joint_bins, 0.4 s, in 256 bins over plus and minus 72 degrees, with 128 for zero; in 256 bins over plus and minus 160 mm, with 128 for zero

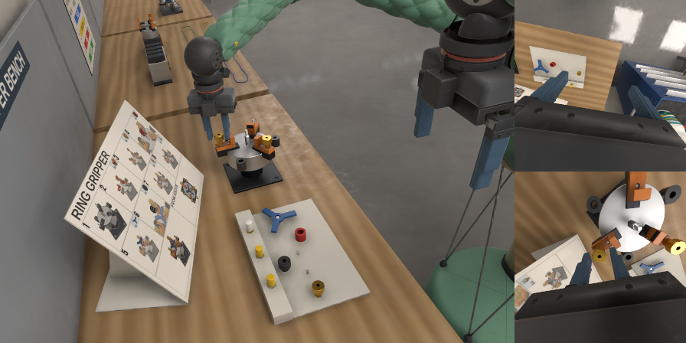R joints 117 34 -121 82 -66 79 150, 907 -223 153, 0 0 -100, -94 35 0, 34. L joints 140 54 -115 109 121 -97 51, 655 302 375, 0 0 -100, 0 100 0, 110. Torso joints 552. Camera 964 656 686, -13 -78 -61, -97 24 -10

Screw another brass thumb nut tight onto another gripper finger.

122 131 138 128 121 133 52 72 128 128 128 128 128 128 128 255 128
